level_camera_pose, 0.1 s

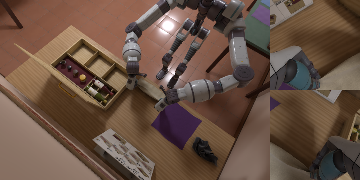R 108 1302 619, 36 85 38, -49 52 -70, 0, tips 21 46 154, 30 59 154, 6 60 154. L 310 1305 465, 25 85 46, 55 -52 65, 0, tips 21 -46 154, 30 -63 155, 5 -60 154. Base. Camera 2197, 7 91 40, 100 -8 0
R527826405536585538451552430000t500500500i500500500m500500500 L577826366525585546555448565000t500500500i500500500m500500500 B500500500

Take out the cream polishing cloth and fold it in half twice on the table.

R525828402539582543453557433000t502514496i499493497m500497499 L575828363529582550553443563000t502483495i499511496m500503498
